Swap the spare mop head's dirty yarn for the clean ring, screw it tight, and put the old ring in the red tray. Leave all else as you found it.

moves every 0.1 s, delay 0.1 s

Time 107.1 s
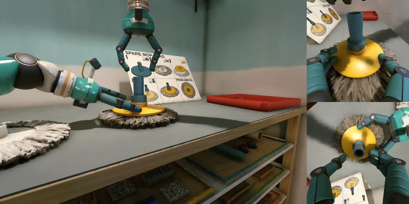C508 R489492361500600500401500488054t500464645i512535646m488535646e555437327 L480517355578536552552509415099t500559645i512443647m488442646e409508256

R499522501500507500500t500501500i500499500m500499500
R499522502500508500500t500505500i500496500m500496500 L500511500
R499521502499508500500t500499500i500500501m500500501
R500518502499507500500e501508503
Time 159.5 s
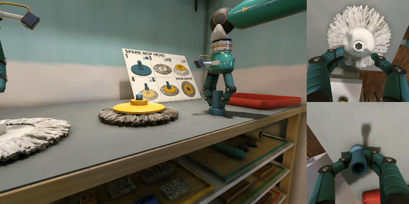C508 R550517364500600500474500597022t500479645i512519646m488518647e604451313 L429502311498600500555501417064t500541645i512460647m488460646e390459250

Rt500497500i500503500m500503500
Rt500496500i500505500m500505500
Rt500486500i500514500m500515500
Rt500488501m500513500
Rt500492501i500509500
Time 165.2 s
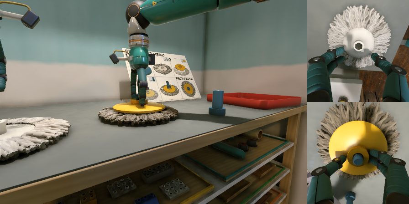C508 R490515361500600500474500597055t500464645i512536646m488537647e558449332 L430503311498600500555501417064t500541645i512460647m488460646e391460250

Rt500505500i500495500m500495500
Rt500505500i500495500m500495500
Rt500499500i500495500m500495500
Rt500499500i500495500m500495500
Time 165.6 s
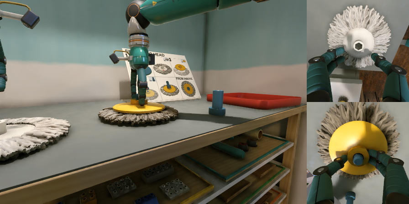C508 R490515361500600500474500597048t500467646i512532647m488532647e558449332 L430503311498600500555501417064t500541645i512460647m488460646e391460250

Ri500499500m500495500
Rm500495500
Ri500501500m500495500
Rt500505499i500497499m500497499
Rt500512497i500491498m500492498
Rt500518495i500486497m500487497
R500500499t500518495m500486497
R500499499i500486497m500486497
R500497500m500486497
R500495500
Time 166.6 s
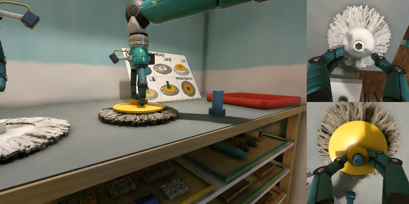C508 R490515361500600500474500597044t500468645i512530646m488529646e558449332 L430503311498600500555501417064t500541645i512460647m488460646e391460250

R500494500
R500494500
R500494500
R500494500
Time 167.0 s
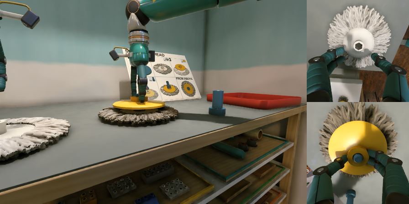C508 R490513361500600500474500597044t500468645i512530646m488529646e558448332 L430503311498600500555501417064t500541645i512460647m488460646e391460250

R500493500
R500493500
R500494500
R500495500
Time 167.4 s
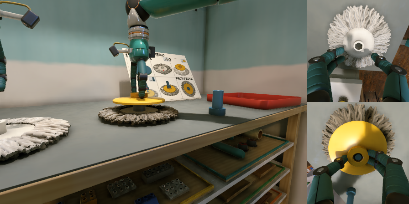C508 R490510361500600500474500597044t500468645i512529646m488529646e558447331 L430503311498600500555501417064t500541645i512460647m488460646e391460250

R500494500
R500494500
R500494500
R500494500
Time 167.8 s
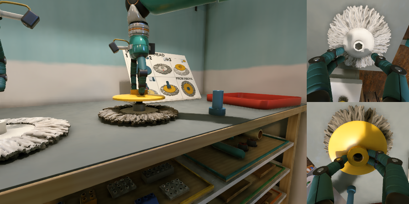C508 R490508361500600500474500597044t500468645i512529646m488529646e558446331 L430503311498600500555501417064t500541645i512460647m488460646e391460250

R500494500
R500494500
R500494500
R499494500
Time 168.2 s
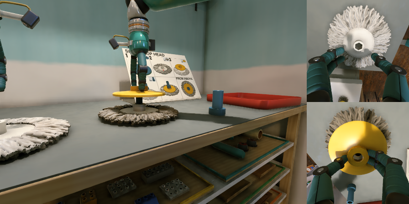C508 R490505361500600500474500597044t500468645i512529646m488529646e558445331 L430503311498600500555501417064t500541645i512460647m488460646e391460250

R499494500
R500494500
R500495500
R500497500
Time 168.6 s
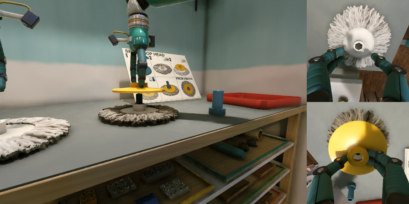C508 R490502361500600500474500597044t500468645i512529646m488529646e558444330 L430503311498600500555501417064t500541645i512460647m488460646e391460250

hold
hold
R504498503e503495499
R509496507
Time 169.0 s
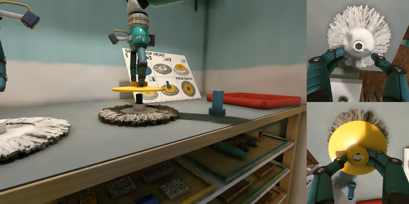C508 R491502361500600500474500596044t500468645i512529646m488529646e558444330 L430503311498600500555501417064t500541645i512460647m488460646e391460250

R513496512
R517497515500501500500
R521496518
R524498519
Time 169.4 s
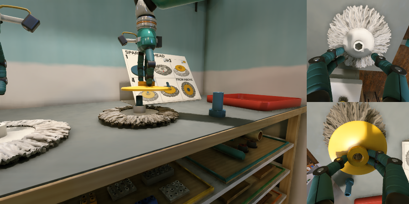C508 R497500367500600500475500597044t500468645i512529646m488529646e561443329 L429503310498600500555501417064t500541645i512460647m488460646e390460249

R524501520
R524503520
R524503520
R525502520e509506501
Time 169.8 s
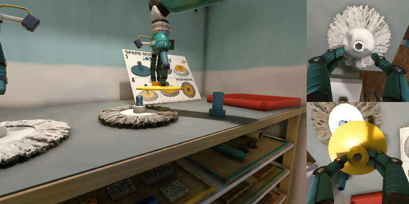C508 R508501376500600500475500597044t500468645i512529646m488529646e566444329 L429503310498600500555501417064t500541645i512460647m488460646e390459249

R525502520
R525503520
R524503520
R524502520
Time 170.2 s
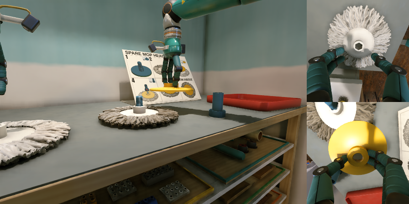C508 R518502384500600500475500597044t500468645i512529646m488529646e568447329 L429503310498600500555501417064t500541645i512460647m488460646e390460249

R524503520
R523505519
R523508519
R523509519
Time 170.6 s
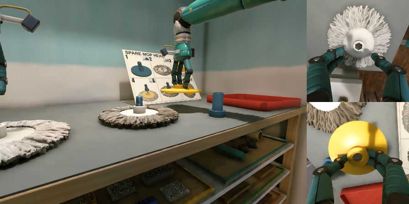C508 R527504392500600500475500597044t500468645i512529646m488529646e568448329 L429503310498600500555501417064t500541645i512460647m488460646e390460249

R524510518
R523511517
R520513516
R517515514
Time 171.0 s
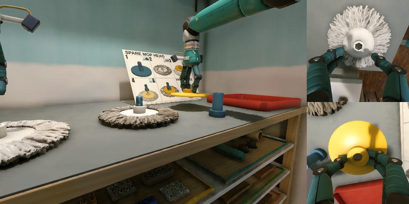C508 R539510401500600500475500597044t500468645i512529646m488529646e566452331 L429503310498600500555501417064t500541645i512460647m488460646e390460249

R511517509
R506517505
R502514503
R500510501e502507501
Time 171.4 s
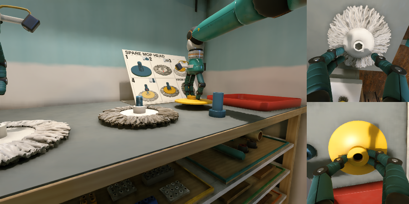C508 R542517403500600500475500597044t500468645i512529646m488529646e564456332 L429503310498600500555501417064t500541645i512460647m488460646e390460249

R499505500
hold
hold
hold
R500500500
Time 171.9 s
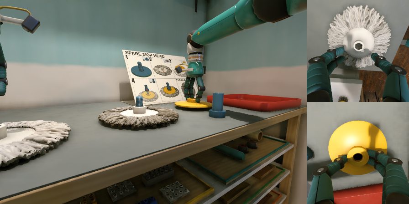C508 R542519403500600500475500597044t500468645i512529646m488529646e564457332 L429504310498600500555501417064t500541645i512460647m488460646e390460249

R501502500
R501503500
R500503500
R500503500
R500503500
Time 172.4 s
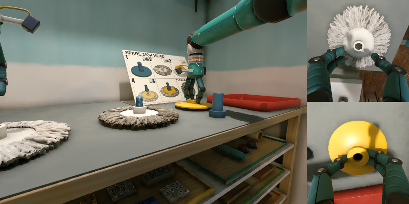C508 R542520403500600500475500597044t500468645i512529646m488529646e565458332 L429504310498600500555501417064t500541645i512460647m488460646e390460249

R500503500
R500504500
R500504500
R500503500
